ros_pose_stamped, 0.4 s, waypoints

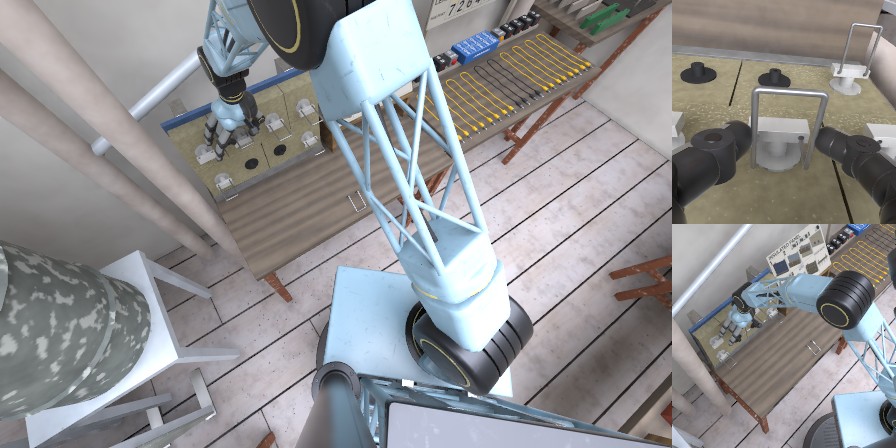R 569 589 338, 12 19 -97, -70 71 6, 44, tips 0 -35 175, 30 94 177, 0 32 178, -30 94 176. Base. Camera 0 213 1015, 41 6 -91, 14 -99 0
pose: {position: {x: 0.5686, y: 0.5888, z: 0.3379}, orientation: {x: -0.372, y: 0.921, z: 0.068, w: 0.092}}
gripper: {position: 0.0438}
thumb: {thumb_x: 0.0000, thumb_y: -0.0346, thumb_z: 0.1755}
index: {index_x: 0.0303, index_y: 0.0944, index_z: 0.1766}
middle: {middle_x: 0.0000, middle_y: 0.0325, middle_z: 0.1777}
ring: {ring_x: -0.0303, ring_y: 0.0944, ring_z: 0.1762}
base: {forward: 0.0000, left: 0.0000, turn_left: 0.000}

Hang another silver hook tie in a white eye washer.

pose: {position: {x: 0.5686, y: 0.5888, z: 0.3259}, orientation: {x: -0.372, y: 0.921, z: 0.066, w: 0.090}}
gripper: {position: 0.0293}
thumb: {thumb_x: 0.0000, thumb_y: -0.0260, thumb_z: 0.1735}
index: {index_x: 0.0303, index_y: 0.0943, index_z: 0.1767}
middle: {middle_x: 0.0000, middle_y: 0.0204, middle_z: 0.1743}
ring: {ring_x: -0.0303, ring_y: 0.0942, ring_z: 0.1763}
base: {forward: -0.0004, left: 0.0001, turn_left: 0.000}
